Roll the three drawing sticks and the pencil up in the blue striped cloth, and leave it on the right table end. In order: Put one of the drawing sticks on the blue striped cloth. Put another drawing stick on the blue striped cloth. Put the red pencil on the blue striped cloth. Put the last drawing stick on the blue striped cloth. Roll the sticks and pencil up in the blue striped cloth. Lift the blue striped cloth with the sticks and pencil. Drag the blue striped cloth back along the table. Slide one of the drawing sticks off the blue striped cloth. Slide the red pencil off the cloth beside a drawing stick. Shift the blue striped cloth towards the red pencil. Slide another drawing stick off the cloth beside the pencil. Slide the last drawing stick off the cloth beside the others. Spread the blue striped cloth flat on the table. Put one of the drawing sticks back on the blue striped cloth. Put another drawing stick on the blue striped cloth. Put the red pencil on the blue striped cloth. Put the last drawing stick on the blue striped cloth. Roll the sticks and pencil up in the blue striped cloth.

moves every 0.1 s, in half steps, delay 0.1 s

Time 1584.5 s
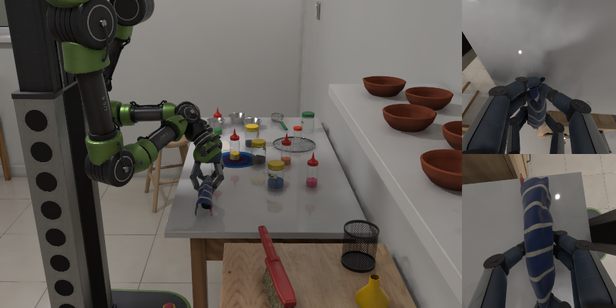C522 R478663593497589454400499503010t500487645i512514646m488513646e417621546 L479664617499589454600500497000t500507643i512492645m488492645e376610653

R508488501501498494500 L512488498499498496500
R510486500499498493500 L513486500
R512488498499500493500 L513486500500500497500
R513488500499500493500 L513488500500500497500
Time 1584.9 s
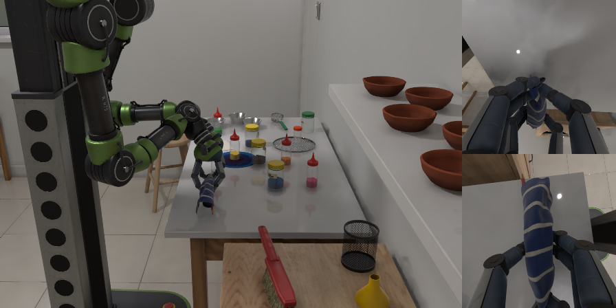C522 R479661593500589454400502503010t500487645i512514646m488513646e417621546 L480663617501589454600498498000t500507643i512492645m488492645e377610653

R513490500501500492500 L514490499500500497500
R514490499501500492500 L514492499500500497500
R513490497499500493500 L514492499500500497500
R512492498499500493500 L514492499500500497500
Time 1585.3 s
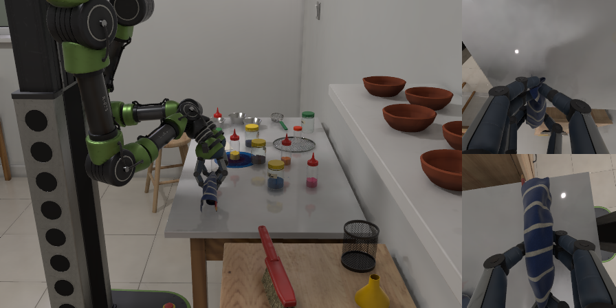C522 R482660593504589454400506503010t500487645i512514646m488513646e417621546 L483661617503589454600496498000t500507643i512492645m488492645e378611653

R513492500499500493500 L514492499499500496500
R513494500501500492500 L514492499501500494500
R514494499501500492500 L516492497
R513496497500500490500 L516492497
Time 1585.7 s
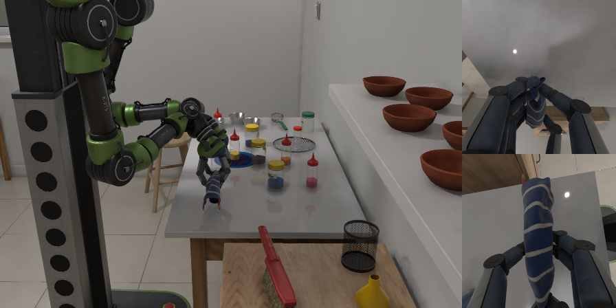C522 R485658593508588454401511503010t500487645i512514646m488513646e418621546 L486660617505589454600494498000t500507643i512492645m488492645e380612652

R516496497500500490500 L517494499500500497500
R516496497500500490500 L517496499499500496500
R517494499500500490500 L519496498
R516494497500500490500 L519494498499500496500
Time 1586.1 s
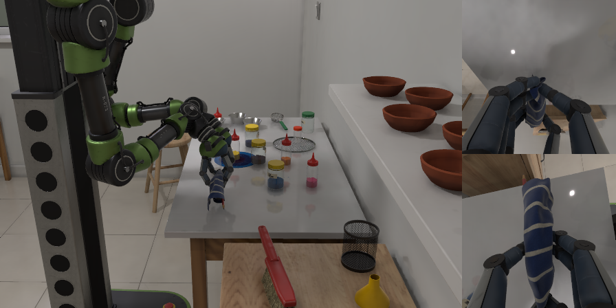C522 R488658593513588454401516503010t500487645i512514646m488513646e418621546 L489659617506589454600492498000t500507643i512492645m488492645e382613652

R517494499500500490500 L519494498501500494500
R517494499500500490500 L517496499
R518494500500500490500 L517496496502498496500
R517496499501500489500 L519496498500498497500
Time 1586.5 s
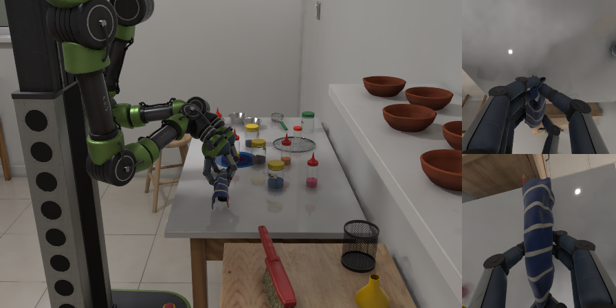C522 R491657592518587454402522503010t500487645i512514646m488513646e418621546 L493658617509588454599489498000t500507643i512492645m488492645e385614652

R518496500500500487500 L520496496501498494500
R517498499500500487500 L520496499
R518498500500500487500 L519496498501500494500
R517498499500500490500 L519496498
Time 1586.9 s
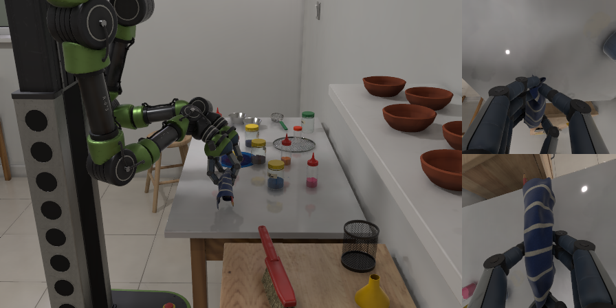C522 R494656593524585453404529503010t500487645i512514646m488513646e418621547 L496658616511588455599487499000t500507643i512492645m488492645e387615652

R512498498499500493500 L513498497500500497500
R506498498
hold
hold
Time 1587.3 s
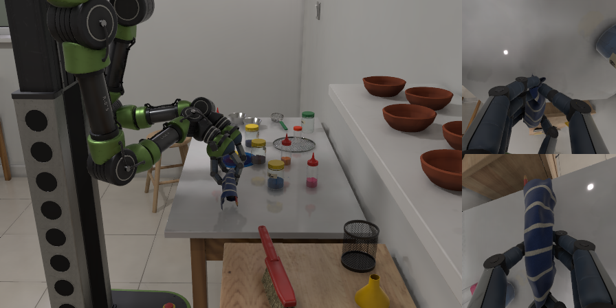C522 R497656592528584453406533503010t500487645i512514646m488513646e418621547 L499657616513588455599485499000t500507643i512492645m488492645e389616652

hold
hold
hold
hold
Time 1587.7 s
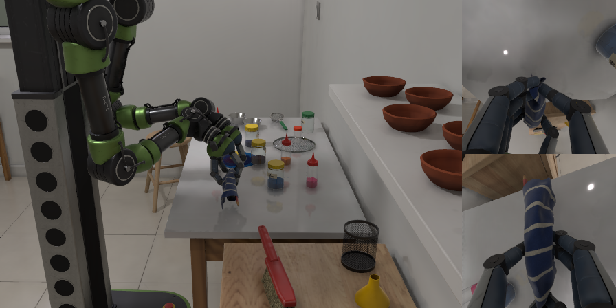C522 R497656592528584453406533503010t500487645i512514646m488513646e418621547 L499657616513588455599485499000t500507643i512492645m488492645e389616652

hold
R499500498502498499500 L500498503
R499502498 L499498506502498499500
R499502498503498500500 L501498507502496499500
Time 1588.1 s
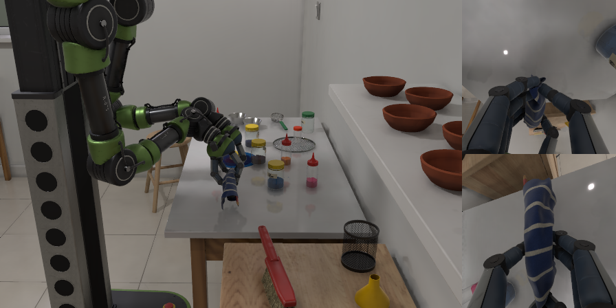C522 R497656592529584454406533503010t500487645i512514646m488513646e418621547 L499657616513588455599485499000t500507643i512492645m488492645e389616652

R499504498503500500500 L498500504502496499500
L500502503502494499500
R499504498 L498504501
R500504497503500500500 L500504500503496500500
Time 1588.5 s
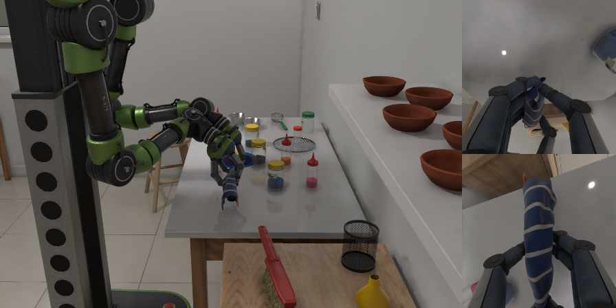C522 R497657592529585455406533503010t500487645i512514646m488513646e418621546 L499657617515589456599484502000t500507643i512492645m488492645e388616652

R500506497 L499504498503496500500
R502506499503498500500 L499502498503496500500
R500508500 L499504498503496500500
R500508500502498499500 L500506500
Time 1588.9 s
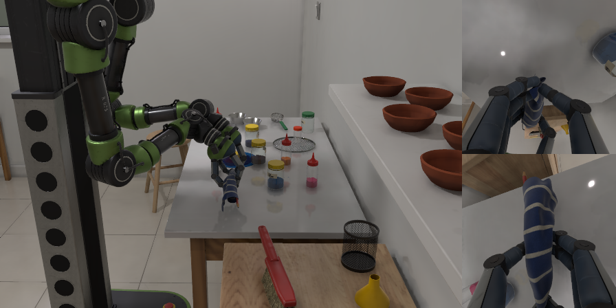C522 R498658592529585456406533503010t500487645i512514646m488513646e418621546 L499658617515589458599485504000t500507643i512492645m488492645e388616652

R499510498 L500508500502498499500
R500510497503500500500 L499508498500498500500
R503510497503500500500 L499508498500498500500
R502506499
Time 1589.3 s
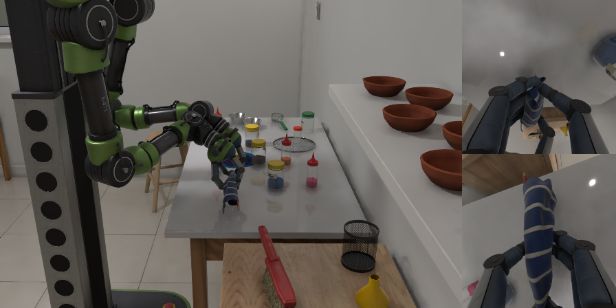C522 R498660592529586457406533503010t500487645i512514646m488513646e417621545 L500660618516589458599485505000t500507643i512492645m488492645e388616653

L499502498
hold
R499500498
hold
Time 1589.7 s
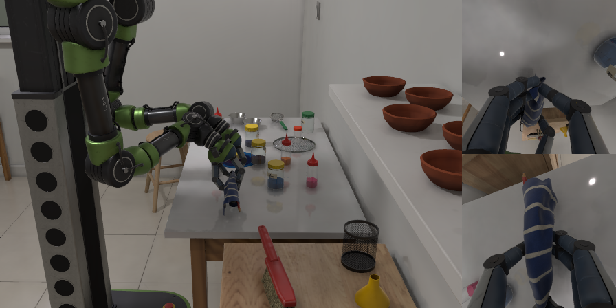C522 R498661592529586458406533503010t500487645i512514646m488513646e417621545 L500660617516589458599485505000t500507643i512492645m488492645e388616653

hold
hold
hold
hold
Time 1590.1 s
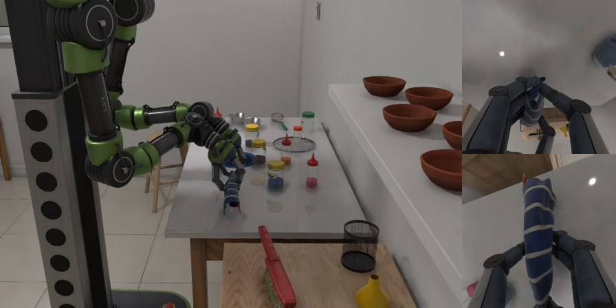C522 R498661592529586458406533503010t500487645i512514646m488513646e417621545 L500660617516589458599485505000t500507643i512492645m488492645e388615653

R487504500 L489504499
R434528502502500499500 L433530498503498500500
R377554505503498500500 L375556496506498501500
R355556503508498509500 L350556496509500505500m500502500
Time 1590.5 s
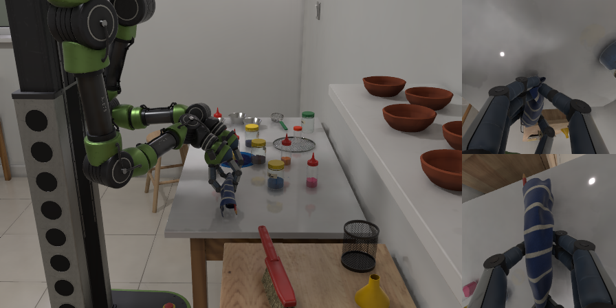C522 R493664592529586458406533503010t500487645i512514646m488513646e416621544 L494664617516590459599485506000t500507643i512492645m488492645e385614654

R371542500511496517500 L367532498511504507500
R421522498508498516500 L419512499508506506500
R462512498 L464506501
R492504499 Li500502499
